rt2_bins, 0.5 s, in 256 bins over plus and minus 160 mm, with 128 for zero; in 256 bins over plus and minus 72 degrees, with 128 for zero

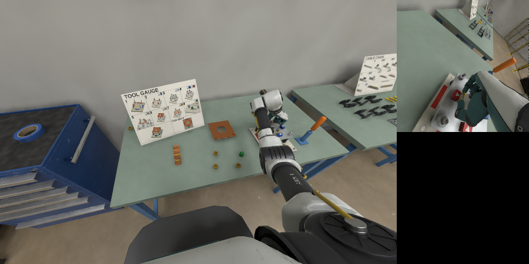R 531 -566 939, 1 4 -100, 1 -100 -4, 9, tips 18 29 107, 18 63 108, 7 43 67, -10 42 59, -21 40 54. Base. Head -12 48. Camera 74 -22 1502, 65 -14 -75, -21 -98 0

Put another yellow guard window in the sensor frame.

0 127 127 123 125 128 128 239 128 128 128 128 128 128 128 128 128 128 128 128 128 128 128 128 128 128 128 128
